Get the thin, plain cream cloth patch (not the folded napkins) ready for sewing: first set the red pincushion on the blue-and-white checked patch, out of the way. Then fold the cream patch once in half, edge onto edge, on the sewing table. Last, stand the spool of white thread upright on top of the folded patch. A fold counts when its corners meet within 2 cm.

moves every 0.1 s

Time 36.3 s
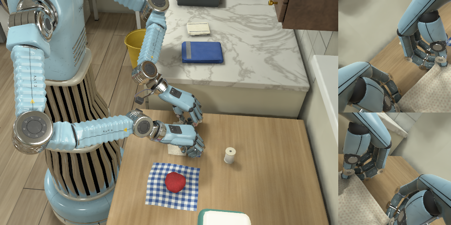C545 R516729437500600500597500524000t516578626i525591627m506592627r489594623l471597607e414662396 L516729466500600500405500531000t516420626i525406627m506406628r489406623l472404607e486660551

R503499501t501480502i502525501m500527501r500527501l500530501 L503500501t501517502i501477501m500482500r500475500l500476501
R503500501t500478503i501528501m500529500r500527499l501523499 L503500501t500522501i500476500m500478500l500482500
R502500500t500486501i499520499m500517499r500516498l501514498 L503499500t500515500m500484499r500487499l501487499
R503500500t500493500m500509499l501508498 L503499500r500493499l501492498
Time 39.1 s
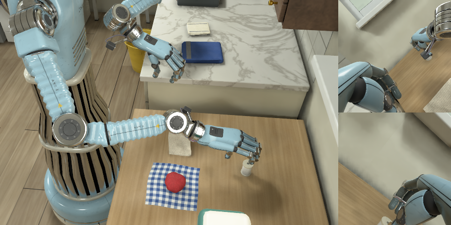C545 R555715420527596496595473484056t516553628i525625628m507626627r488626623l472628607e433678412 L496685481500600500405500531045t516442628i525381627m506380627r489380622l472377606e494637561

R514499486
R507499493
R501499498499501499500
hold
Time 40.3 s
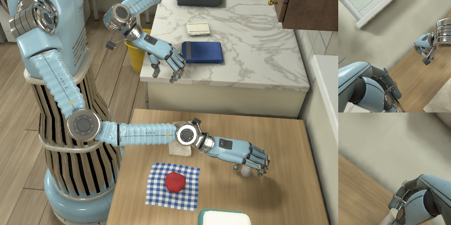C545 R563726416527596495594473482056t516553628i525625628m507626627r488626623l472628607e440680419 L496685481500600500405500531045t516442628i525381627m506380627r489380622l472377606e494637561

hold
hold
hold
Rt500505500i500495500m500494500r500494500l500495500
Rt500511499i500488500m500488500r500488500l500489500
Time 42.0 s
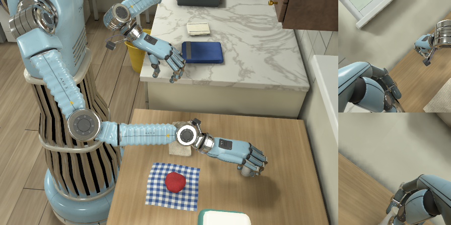C545 R563726417527596495594472482028t516566627i525610628m507611628r489604623l472607606e440680420 L496685481500600500405500531045t516442628i525381627m506380627r489380622l472377606e494637561

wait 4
R499498500
R498489501
R496479503e495492488
R487473509
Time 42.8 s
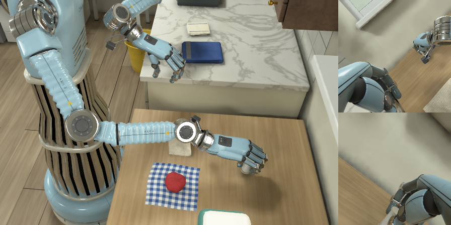C545 R562723417527596495594472482028t517566627i525610628m507611628r489604623l472607606e439679417 L496685481500600500405500531045t516442628i525381627m506380627r489380622l472377606e494637561

R477472516
R468481522
R462492527500499500500
R459498529500498500500
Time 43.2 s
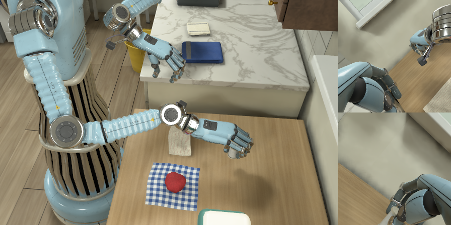C545 R549713426528596494594472482028t517566627i525610628m507611628r489604623l472607606e428681413 L496685481500600500405500531045t516442628i525381627m506380627r489380622l472377606e494637561

R459499529
R460500529e471509501
R460501530500499501500e472508502
R459501529500498501500e471510504
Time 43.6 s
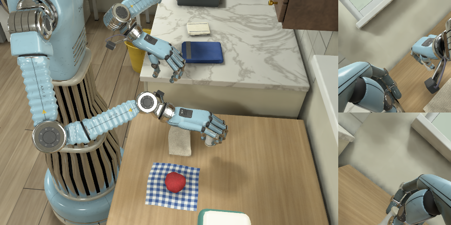C545 R534713437528596495594471483028t517566627i525610628m507611628r489604623l472607606e414686414 L496685481500600500405500531045t516442628i525381627m506380627r489380622l472377606e494637561

R460502529e470511507
R463507527
R467512524
R475514518
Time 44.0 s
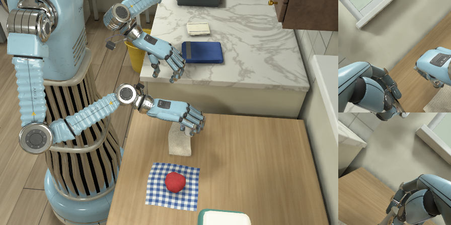C545 R515716450528596495595472485028t517566627i525610628m507611628r489604623l472607606e401692419 L496685481500600500405500531045t516442628i525381627m506380627r489380622l472377606e494637561

R484512512
R492507507
R497503502
hold
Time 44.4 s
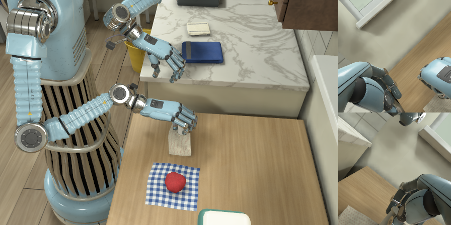C545 R511719454528596495595472485028t517566627i525610628m507611628r489604623l472607606e397693422 L496685481500600500405500531045t516442628i525381627m506380627r489380622l472377606e494637561

hold
R500507500
R500515500
R500516501
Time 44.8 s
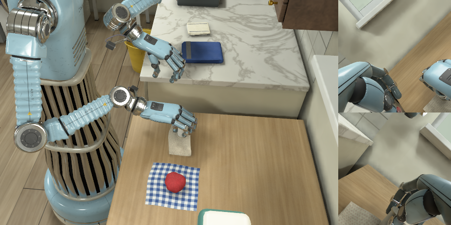C545 R511722453527596495595472485028t517566627i525610628m507611628r489604623l472607606e396694423 L496685481500600500405500531045t516442628i525381627m506380627r489380622l472377606e494637561

R499512501
R499506500500499500500
hold
R500499500
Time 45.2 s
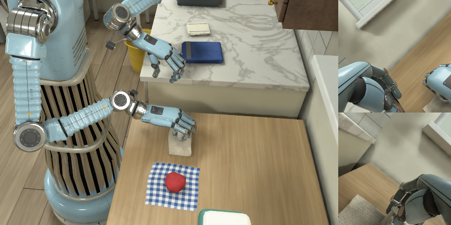C545 R511726453527596496595472485028t517566627i525610628m507611628r489604623l472607606e395694424 L496685481500600500405500531045t516442628i525381627m506380627r489380622l472377606e494637561

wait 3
Rt500503499i499497499m500498499
Rt500501500i500499500m500499500
Rt500498500i500502500m500502500r500502500l500502500
Rt500496500i500504500m500504500r500505500l500505500
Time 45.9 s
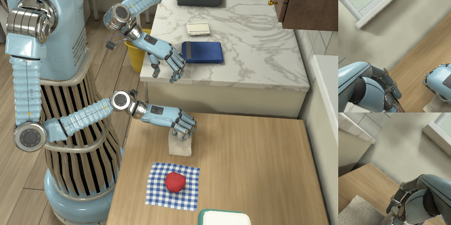C545 R511726454527596496595472485032t516564627i525612628m507613628r489605623l472608607e395694424 L496685481500600500405500531045t516442628i525381627m506380627r489380622l472377606e494637561

Rt500490500i500511499m500511499r500514500l500516500
Rt500479500i500522499m500523499r500524500l500526500
Rt500484500i500517499m500516499r500521500l500522499
Rt500491500r500514499
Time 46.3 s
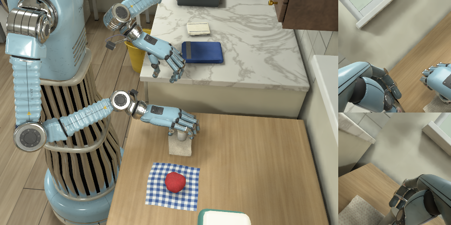C545 R511726454527596496595472485068t517548628i525631627m507633627r488627623l472633607e395694424 L496685481500600500405500531045t516442628i525381627m506380627r489380622l472377606e494637561

Ri499501500
Rm500499500
Rl501500500
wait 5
R500494500
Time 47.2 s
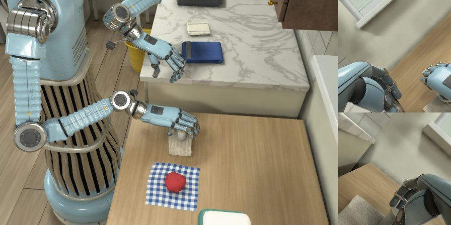C545 R511726454527596496595472485070t516546628i524632627m507632627r488633622l473636606e395694424 L496685481500600500405500531045t516442628i525381627m506380627r489380622l472377606e494637561

R500482500
R498469498e507492487
R493459495e506487481
R485457489e498482477
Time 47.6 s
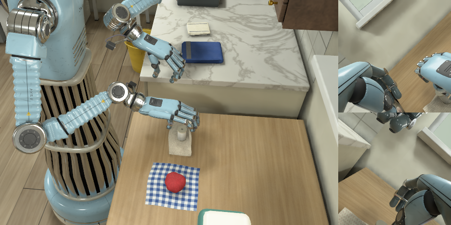C545 R509713452527596496595472485070t516546628i524632627m507632627r488633622l473636606e397691419 L496685481500600500405500531045t516442628i525381627m506380627r489380622l472377606e494637561

R477463482e485477475
R475472481e479476478
R480480484e481480483
R488489490e488487490
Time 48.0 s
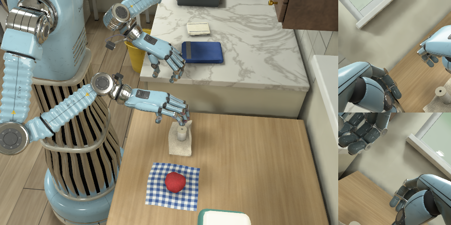C545 R500700445527596496595472485070t516546628i524632627m507632627r488633622l473636606e390682409 L496685481500600500405500531045t516442628i525381627m506380627r489380622l472377606e494637561

R495496496e495494496
hold
hold
hold
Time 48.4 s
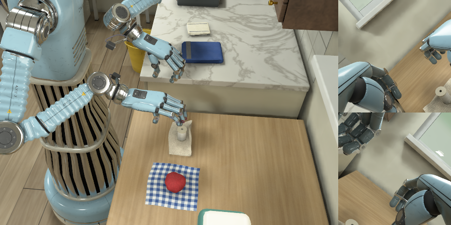C545 R499699444527596496595472485070t516546628i524632627m507632627r488633622l473636606e388680408 L496685481500600500405500531045t516442628i525381627m506380627r489380622l472377606e494637561

hold
hold
hold
hold
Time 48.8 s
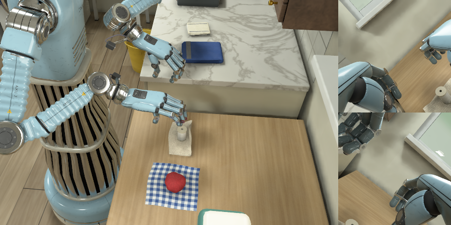C545 R499699444527596496595472485070t516546628i524632627m507632627r488633622l473636606e389680408 L496685481500600500405500531045t516442628i525381627m506380627r489380622l472377606e494637561

hold
hold
hold
hold
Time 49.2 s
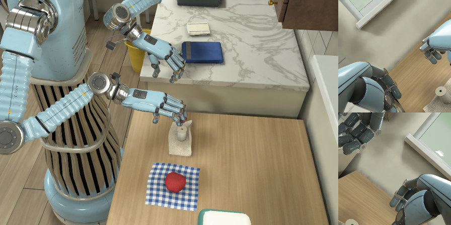C545 R499699444527596496595472485070t516546628i524632627m507632627r488633622l473636606e389680408 L496685481500600500405500531045t516442628i525381627m506380627r489380622l472377606e494637561

done
